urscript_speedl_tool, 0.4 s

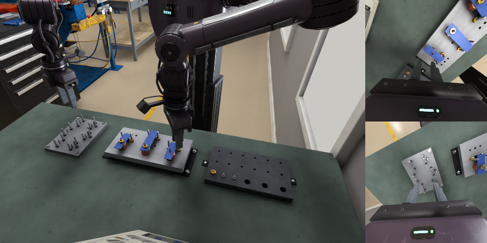R -386 410 638, 0 100 0, 84 0 -55, 38. L -16 445 480, 0 100 0, -31 0 95, 23. Base. Camera 571, 0 61 79, 100 0 0

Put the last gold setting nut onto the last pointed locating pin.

speedl(in_tool([0.001, 0.002, -0.001, 0.00, 0.00, 0.00]), a=5) # right
rq_move(167) # right
speedl(in_tool([-0.127, -0.103, 0.001, -0.01, 0.01, 0.09]), a=5) # left
rq_move(202) # left
set_base([0.000, 0.000, 0.000])
